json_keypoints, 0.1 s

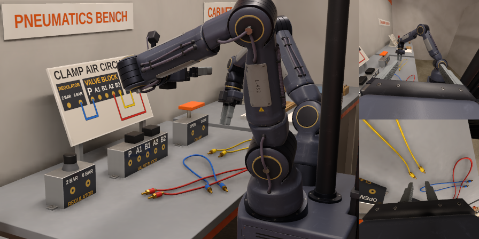R 458 -429 126, 7 36 -93, -77 62 18, 31. L 327 119 400, -15 -99 -7, -99 15 5, 110. Base. Camera -310 1336 587, 47 -85 -23, -88 -48 0
{"right": {"points": [450.0, -472.1, 238.2, 477.4, -444.9, 121.8, 438.4, -413.5, 131.0]}, "left": {"points": [344.9, 237.5, 408.7, 262.6, 128.7, 403.7, 391.0, 109.6, 396.9]}, "base": [0.0, 0.0, 0.000]}

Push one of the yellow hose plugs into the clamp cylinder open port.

{"right": {"points": [460.8, -472.2, 224.3, 489.9, -441.6, 109.2, 446.0, -416.7, 116.0]}, "left": {"points": [345.0, 237.6, 408.6, 262.7, 128.8, 403.5, 391.1, 109.7, 396.8]}, "base": [0.1, 0.0, -0.001]}
